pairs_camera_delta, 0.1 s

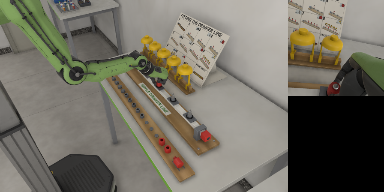R 76 -68 1160, 2 55 83, 99 -13 6, 11, tips 14 28 124, 15 64 125, 7 45 63, -10 43 56. Base. Camera 786, -7 -77 -63

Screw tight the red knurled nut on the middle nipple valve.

position x=+0 y=+0 z=-1 rotation rx=+6.9 ry=+4.0 rz=+3.9 grip=-11 thumb thumb_x=+2 thumb_y=+15 thumb_z=-4 index index_x=+2 index_y=-15 index_z=-4 middle middle_x=+0 middle_y=+0 middle_z=+0 ring ring_x=+0 ring_y=+0 ring_z=+0 | base forward=+0 left=+0 turn_left=+0.0
